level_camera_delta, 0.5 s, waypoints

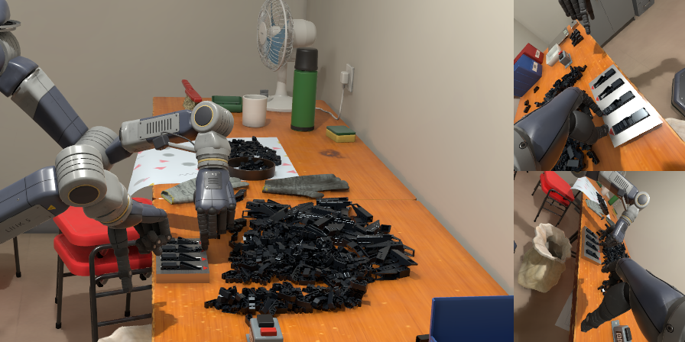R -159 533 1235, 25 97 6, 29 -14 95, 72, tips 15 -12 123, 16 105 124, 6 43 74, -9 40 67, -21 39 59. L -76 590 1510, -1 99 11, -12 -11 99, 9, tips 15 -30 125, 15 -63 125, 6 -44 74, -10 -40 66, -21 -39 60. Base. Camera 1377, 1 28 96, 100 -4 0

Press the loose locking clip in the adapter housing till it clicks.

R500500500500500500501t500500500i500500500m500500500r500500500l500500500 L494501499500500500500t500499500i500501500m500501500r500500499l500499501 B500500500
